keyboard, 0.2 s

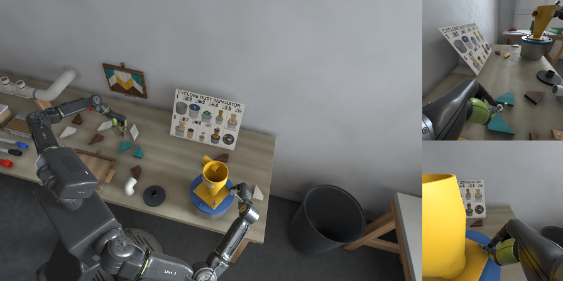R 185 1122 557, -47 79 40, 57 -7 82, 0, tips 16 39 124, 17 52 126, 6 45 62, -10 43 56, -22 42 51. L -424 1188 927, 16 82 -55, -96 1 -27, 0, tips 16 -40 124, 16 -53 125, 7 -45 62, -10 -43 56, -22 -42 51. Base. Camera 1314, 6 80 60, 100 -7 0

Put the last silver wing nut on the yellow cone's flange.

R> f1
